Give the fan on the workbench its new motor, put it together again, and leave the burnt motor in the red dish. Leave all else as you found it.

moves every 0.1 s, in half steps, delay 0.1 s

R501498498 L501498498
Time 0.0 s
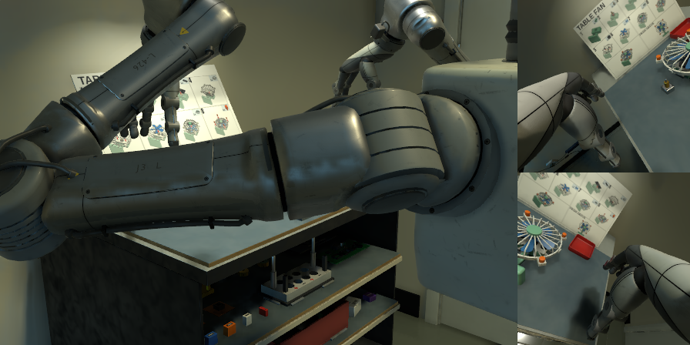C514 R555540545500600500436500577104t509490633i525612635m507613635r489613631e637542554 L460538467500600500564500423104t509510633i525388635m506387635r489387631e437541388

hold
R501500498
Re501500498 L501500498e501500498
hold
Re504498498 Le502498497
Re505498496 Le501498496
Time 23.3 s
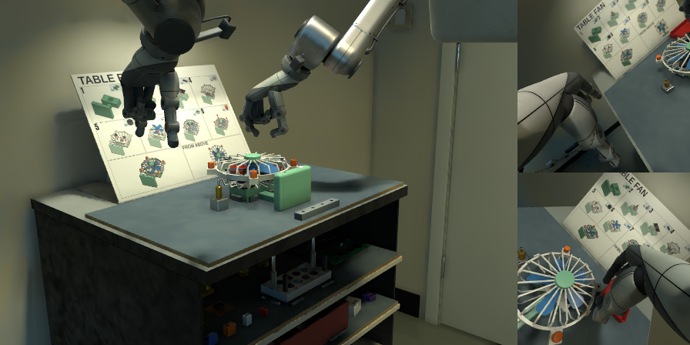C514 R506554544499600500414500551014t516530622i518572623m507547580r489543571e598452552 L460538466500600500564500423073t509510633i517388634m507453581r489456572e438435386

R539500462501584498500e458530485
R541500461501582498500e455532483
R537500465501574498500e453524482
R533504467502564497500 L503498500
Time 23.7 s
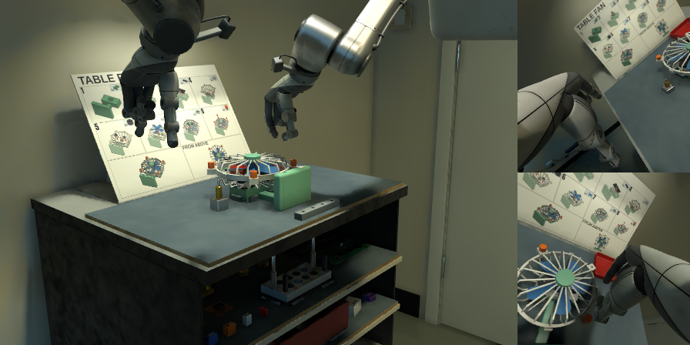C514 R514554536499600499459500591014t516530622i518572623m507547580r489543571e592457550 L460538466500600500564500423073t509510633i517388634m507453581r489456572e438435387

R528510474502548497500
R520516480501530498500
R513512490501514498500
hold
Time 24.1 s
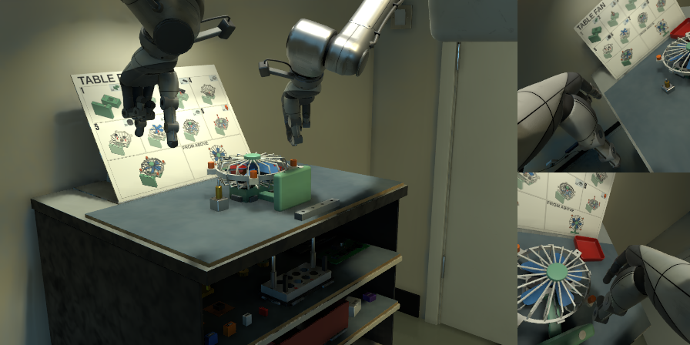C514 R519556531499600500494500600014t516530622i518572623m507547580r489543571e586463548 L460538466500600500564500423073t509510633i517388634m507453581r489456572e438435386

hold
hold
hold
R503512500
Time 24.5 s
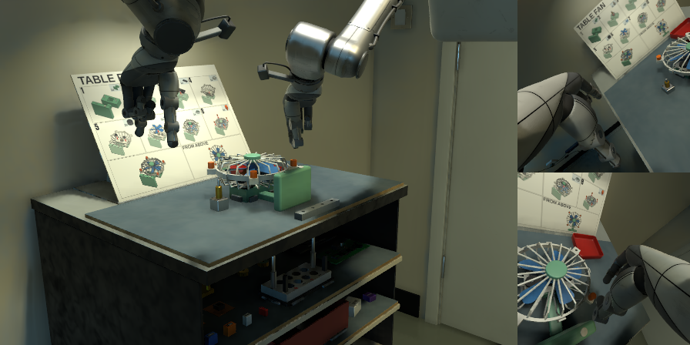C514 R520557531500600501496499600014t516530622i518572623m507547580r489543571e585464547 L460538466500600500564500423073t509510633i517388634m507453581r489456572e438435386

R504526498
R506534499
R503534500499500502500e495522494
R503530500
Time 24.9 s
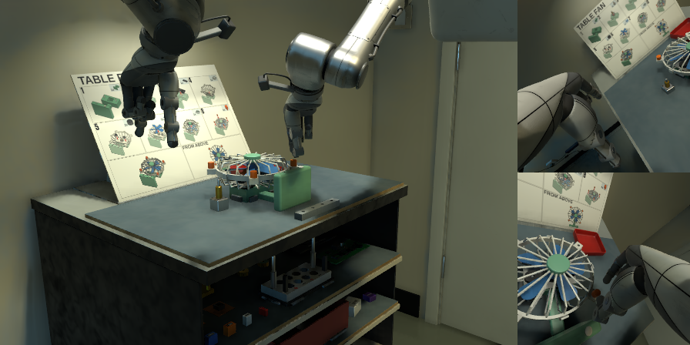C514 R520563531500600501496499600014t516530622i518572623m507547580r489543571e585468547 L460538466500600500564500423073t509510633i517388634m507453581r489456572e438435386

R503522500
R503512500500500500500
hold
hold
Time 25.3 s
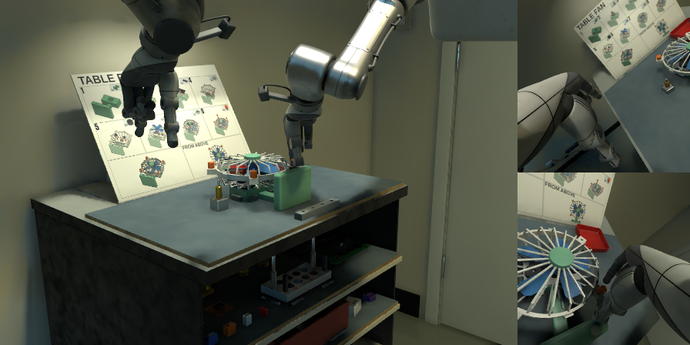C514 R520567530500600500496500600014t516530622i518572623m507547580r489543571e585471546 L460538466500600500564500423073t509510633i517388634m507453581r489456572e438435386

hold
Ri500499500
Rt501504500i501496500
Ri501495500
Rt501504500i501495500
Rt501504500i500495500
Rt501504500i500495500
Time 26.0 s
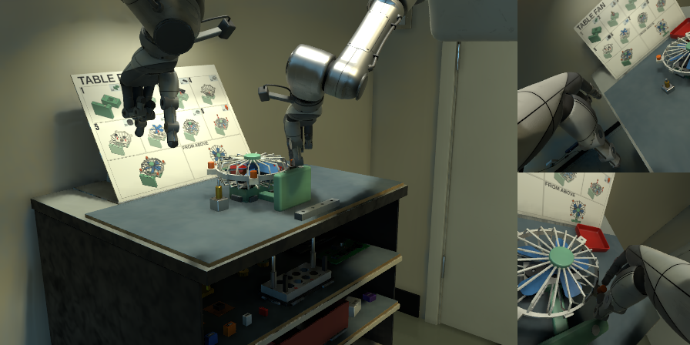C514 R520567530500600500496500600007t517534622i519567624m507547580r489543571e585471546 L460538466500600500564500423073t509510633i517388634m507453581r489456572e438435386

Rt500504500i500495500
Rt501504500i501495500
Rt500501500i500498499
Rt500505498i501495497m500500498r500500498
Rt501508497i502491495m500500496r500500497
R503498500t501509497r500500497
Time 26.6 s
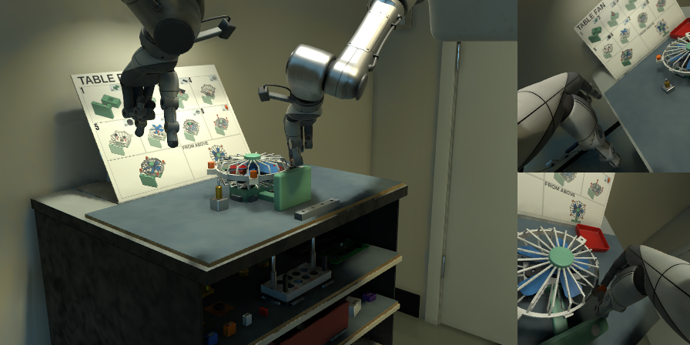C514 R520567530500600500496500600002t517537622i519563624m507547579r489543570e585471546 L460538466500600500564500423073t509510633i517388634m507453581r489456572e438435386

R503486500t501509497i502491496m500500497r500500497
R500474500t501509497i501491496m500500497r500500497
R502478501t501509497m500500497r500500497
Rt501509498m500500497r500501497
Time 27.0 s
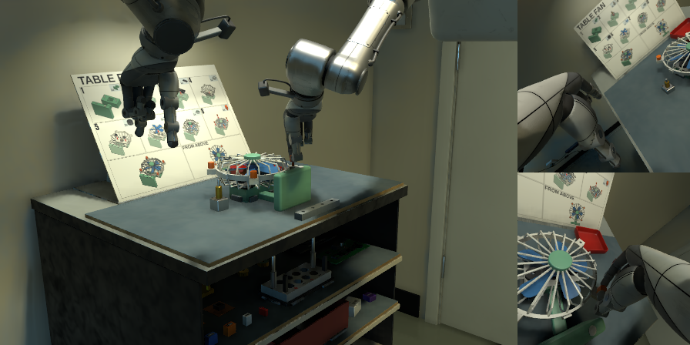C514 R520564531500600500496500600001t518538622i519562623m507547574r489543566e585469546 L460538466500600500564500423073t509510633i517388634m507453581r489456572e438435386

R503498500t501509498m500500497r500501497
hold
Rt501509497m500500497r500501497
hold
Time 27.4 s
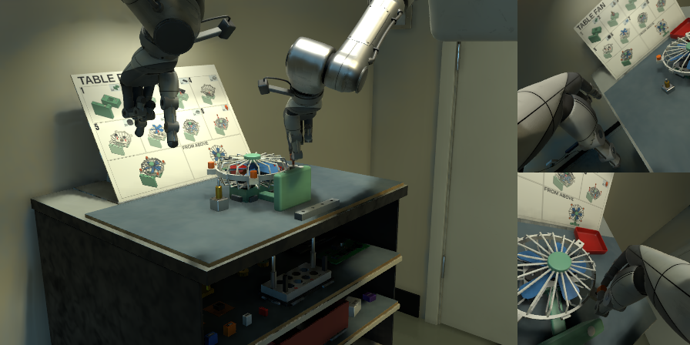C514 R520564531500600500496500600000t518538622i519563624m507547571r489545563e585469546 L460538467500600500564500423073t509510633i517388634m507453581r489456572e438435386

hold
R509474492500496500500t501509497m500501499r500501499
R517452481500492500500e510466510
R538456454500484500500e513472510
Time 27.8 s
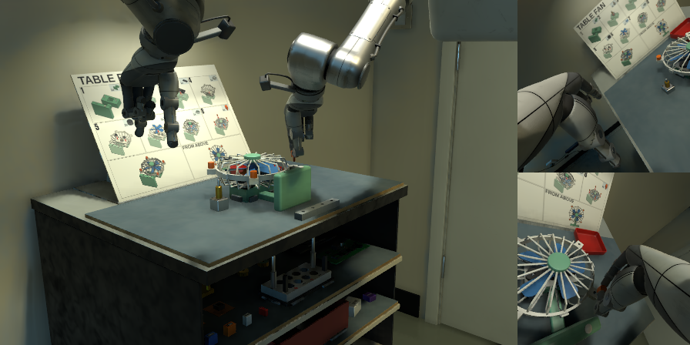C514 R521560530500600500494500600001t518538622i519563624m507548568r489546561e586468547 L460538467500600500564500423073t509510633i517388634m507453581r489456572e438435386

R559478430500480500500e512490507
R569496417500476500500e510510503
R568514419498476499500e507528498
R548548444498482499500
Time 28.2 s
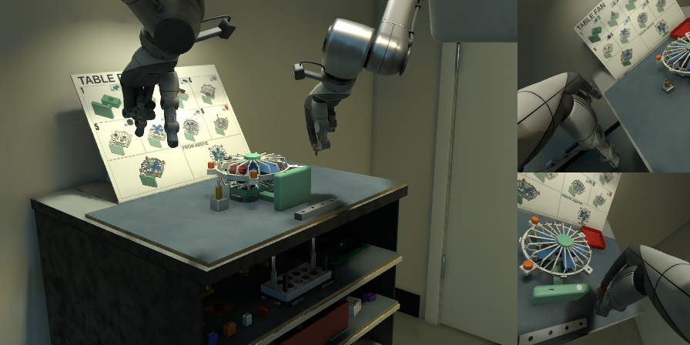C514 R532557515499600501479499598001t518538622i519563624m507548568r489546560e588465549 L460538466500600500564500423073t509510633i517388634m507453581r489456572e438435386

R526578470498488499500e519582489
R511578489498492499500e518578486
R505560496
R504532498
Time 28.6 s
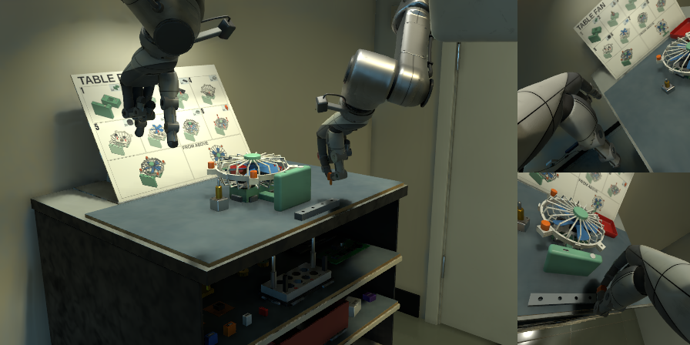C514 R537571509501600500471500596001t518538622i519563624m507548568r489546560e591478546 L460538467500600500564500423073t509510633i517388634m507453581r489456572e438435386

R504512498
R503500500
hold
hold
hold
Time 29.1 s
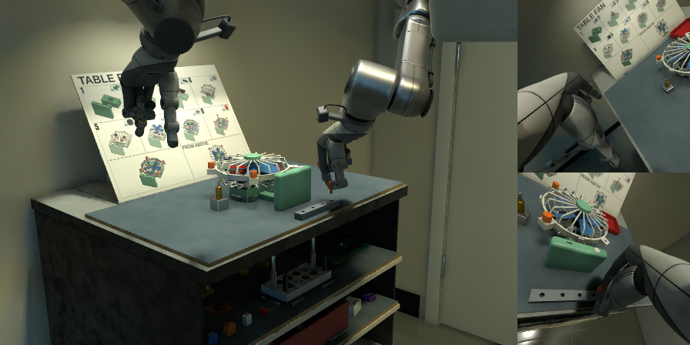C514 R537574509500600500471500596001t518538622i519563624m507548568r489546560e592482546 L460538466500600500564500423073t509510633i517388634m507453581r489456572e438435386

hold
R503506500
R503512500e512522497
R504512498e516528495
R504510501e518526496
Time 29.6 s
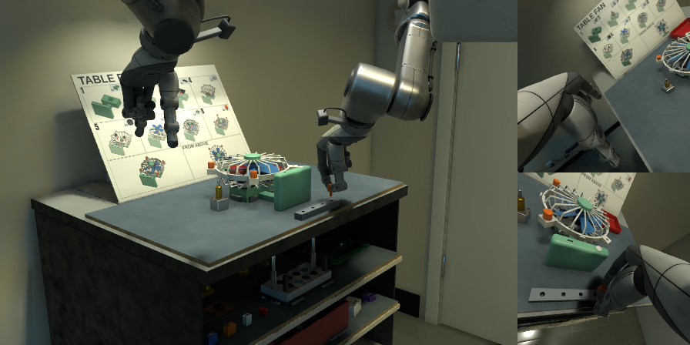C514 R537576509501600500471500596001t518538622i519563624m507548568r489546560e593484545 L460538466500600500564500423073t509510633i517388634m507453581r489456572e438435386

R503510500
R503510500t500507497i501492496m500501499
R501510498t500504498i501495498
R503510500t500503499i501496499m500500501
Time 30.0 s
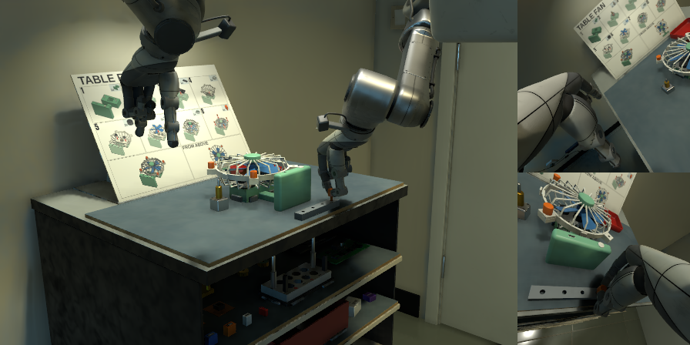C514 R537578509500600500471500596001t518538622i519563624m507549568r489546560e595488545 L460538467500600500564500423073t509510633i517388634m507453581r489456572e438435386

R503510500r500500501
R503510500t500504499m500499502
Rt500504499r500500502
hold
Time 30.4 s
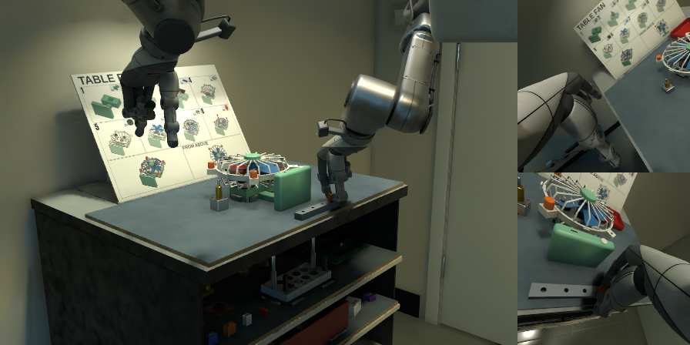C514 R537580509500600500471500596002t518537622i519563624m507548569r489546561e595489544 L460538466500600500564500423073t509510633i517388634m507453581r489456572e438435386

Rt500505499i500495498
Rt501506498i501494497m500500499r500500499
Rt501507498i501493497m500501499
Rt500505499i501495498m500500499 L505500506500502500500t501496501i500507501
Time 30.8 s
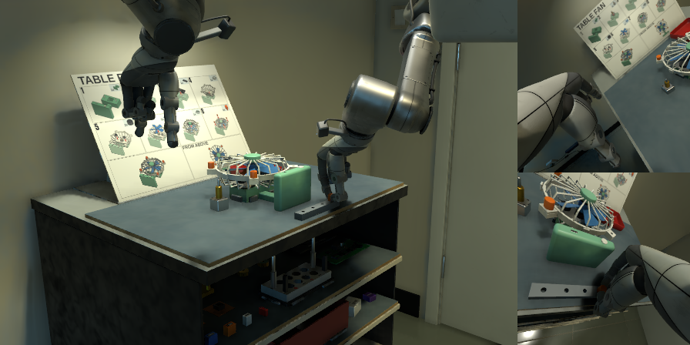C514 R537580509500600500471500596002t518537622i519562624m507548569r489546562e595489544 L460538466500600500564500423073t509510633i517388634m507453581r489456572e438435386

Rt500501500i500499500m500500501r500500501 L509504525500508500500t501492501i499510501e498516519
Rt500499500i500501500 L515510549500514500500t502490501i500512501e497528536
Rt500499500 L520518576500520500500t502490500i500510500e500526563
Rt500499500i500501500 L523524594502522501500t502491500i500511497e505526585
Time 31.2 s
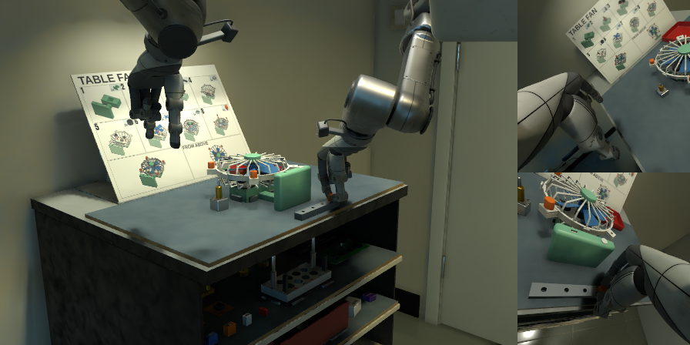C514 R537580509500600500471500596003t517536622i519563624m507548570r489546562e595489544 L462540474501600499558499418058t510501634i516400635m507453581r489456572e437438390

Rt500499500i500502500 L526524604502524501500t502491497i500511493e512524595
R503494500t499496500i499505500 L527524606502526501500t502490493i500510490e516522593
R503478500t499492500i499510500m500499504r500499503 L527522606502528501500t502490490i500509491e523524594
R501462498i499508500m500499506r500499505 L527524606503530500500t502490491i500509495e526524588
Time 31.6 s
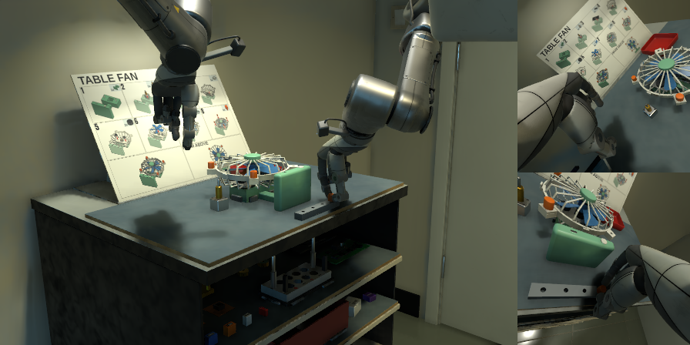C514 R537579509500600500471500596008t517533622i518567624m507548570r489546563e595489544 L467546496500600499542499409037t513487630i517415627m507453581r489456572e440443409

R501454498500496500500t499496500m500499508r500498506 L526524604503530500500t502491495i501510499
R503446500500488500500r500499505e504454518 L525522598503528500500t502491498i501505500
R504430505500476500500m500500504r500499504e509432525 L520518581502526501500i501505500
R503420515500468500500e526414532 L515512565502524501500t501496500
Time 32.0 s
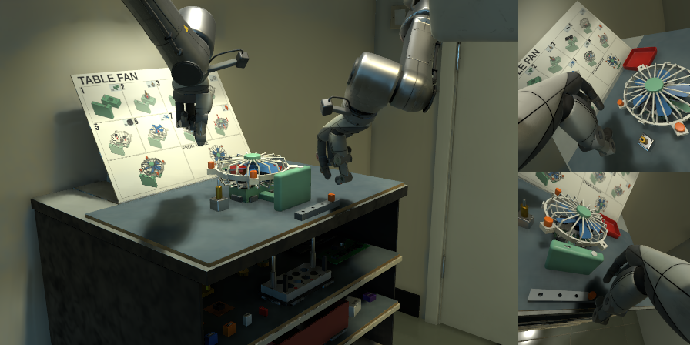C514 R538569509500600500465500594016t516528622i518574624m507547578r489544570e596483547 L473552518501600499521499402021t515476623i517425624m507453581r489456572e446447427

R510426536500460500500i500499500e552404535 L512508547503522500500t501497500i500503500
R516442561500456500500 L509510535503520500500t499503499i500503499
R523468588500454500500 L507516523502514501500t500495498i501509497m500500498r500500498
R525490605499452502500e615426518 L505518516502508501500t501497500i500501500m500500499r501500500
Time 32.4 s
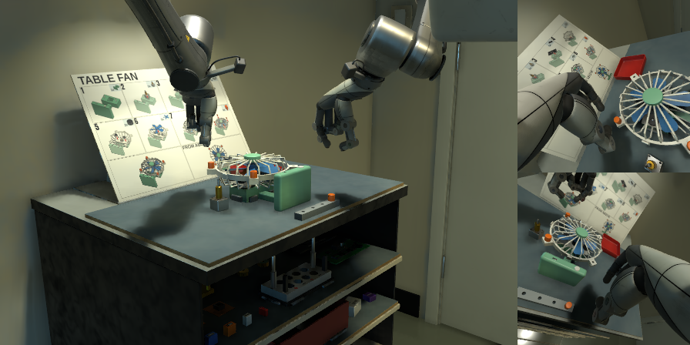C514 R540555519500600500439500579016t516528622i518573624m507547580r489544571e606464554 L475555528500600499506499400017t516475622i518429623m507453580r489456571e451449436

R527498609499450502500e608436508 L504510508t500494499i500503499r500500499
R526498601499452502500e590450498 Lt500499501i499496502m500500501r500500501
R520498581500456500500e564466496
R516504561500460500500e548484497
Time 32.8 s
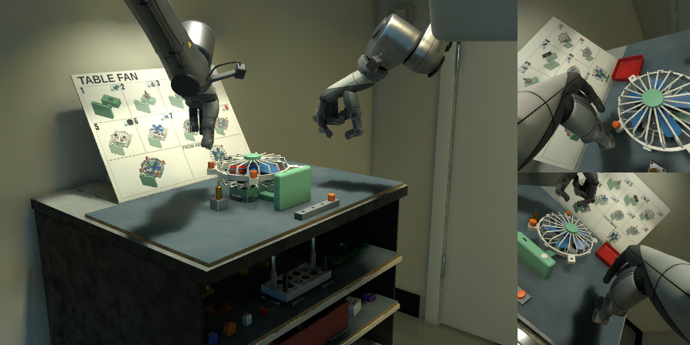C514 R545555541500600500415500553016t516528622i518573624m507547580r489544571e628450556 L475557530500600500503500400012t516470622i518430623m507453580r489456571e452452438

R512508547499464502500e532496497 Li500499500
R509512535499474502500
R505506519500486500500
hold
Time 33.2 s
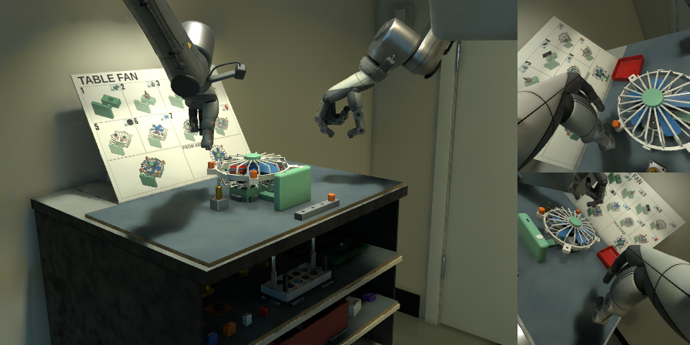C514 R547557550500600500405500532016t516528622i518573624m507547580r489544571e636448555 L475557529500600500503500400013t516470622i518428624m507453580r489456571e452452438

hold
hold
hold
R500498497
R498498496 L499498494
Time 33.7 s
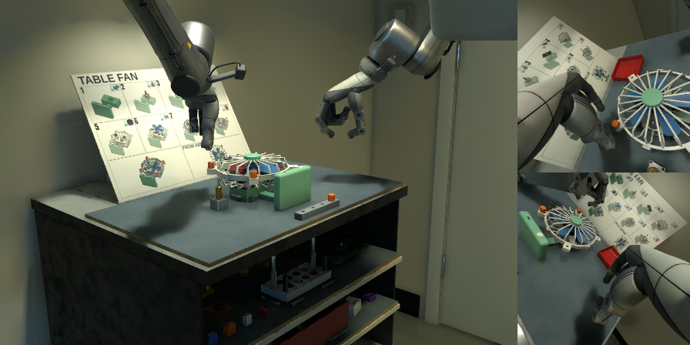C514 R547557551500600500405500531016t516528622i518573624m507547580r489544571e636448555 L475557529500600500503500400013t516470622i518428624m507453580r489456571e452452438

hold
hold
hold
L502522497
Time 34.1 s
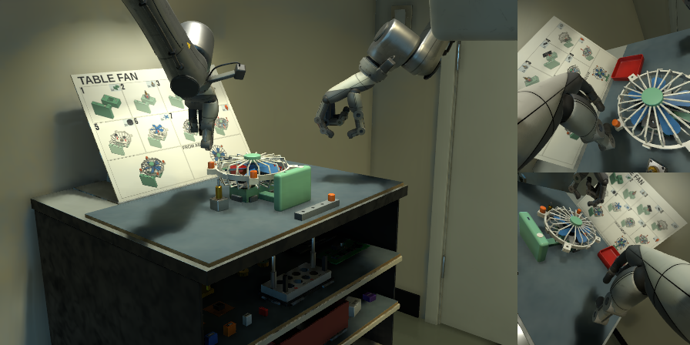C514 R547557550500600500405500531016t516528622i518573624m507547580r489544571e636448555 L475557529500600500503500400013t516470622i518428624m507453580r489456571e452452438

R500498497 L505544496
L505548496
L502536497
L500520497
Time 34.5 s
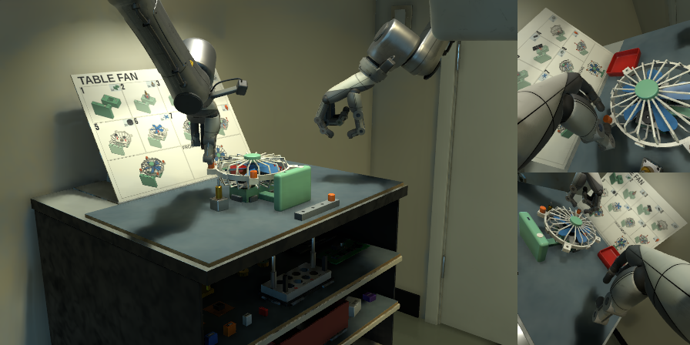C514 R547557550500600500405500531016t516528622i518573624m507547580r489544571e636448555 L476565529500600500503500400013t516470622i518428624m507453580r489456571e452459438

R501498496
hold
hold
Lt500498500i500502500
L498500499t501495500i501505500
